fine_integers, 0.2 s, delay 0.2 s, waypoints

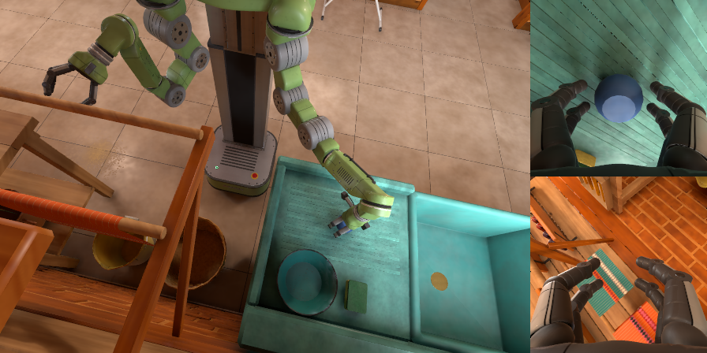R 426 -382 346, 81 -47 -34, 4 64 -77, 50, tips 18 -33 147, 18 33 147, -18 33 147, -18 -33 147. L 505 551 28, 0 0 -100, -64 77 0, 88, tips 18 52 146, 18 -52 146, -18 -52 146, -18 53 146. Camera 790 251 938, -40 -4 -91, -21 98 6
42628,-38213,34559,-4456,20017,-9671,4981,1842,-3303,14668,1842,3277,14693,-1842,3276,14693,-1842,-3276,14693,50499,55088,2832,-10704,29507,13,8847,1842,5209,14650,1842,-5238,14624,-1842,-5239,14624,-1842,5304,14646

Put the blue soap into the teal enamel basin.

42664,-38185,34545,-4462,20017,-9670,5058,1842,-3401,14653,1842,3242,14662,-1842,3241,14662,-1842,-3240,14662,50483,55142,2817,-10682,29559,-29,5746,1842,4014,14653,1842,-3250,14623,-1842,-3251,14623,-1842,3244,14644
